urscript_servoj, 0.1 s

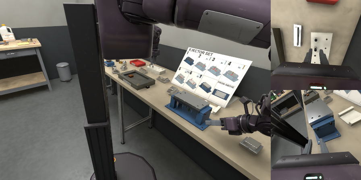R joints 78 40 -131 73 -27 58 -143, 409 -165 66, -39 72 -57, 92 28 -28, 26. L joints 83 82 -120 67 -55 13 18, 350 633 81, 0 -1 -100, 88 47 0, 24. Torso joints 916. Base. Camera -7 -592 510, 13 86 -49, 99 -15 1
servoj([1.3614, 0.7066, -2.2850, 1.2673, -0.4684, 1.0113, -2.4996]) # right
rq_move(195) # right
servoj([1.4461, 1.4270, -2.0887, 1.1657, -0.9590, 0.2286, 0.3074]) # left
rq_move(198) # left
set_torso([0.916])
set_base([0.000, 0.000, 0.0000])

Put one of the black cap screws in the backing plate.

servoj([1.4354, 1.4229, -2.0898, 1.1637, -0.9447, 0.2267, 0.3198]) # left
set_base([0.000, 0.000, -0.0001])
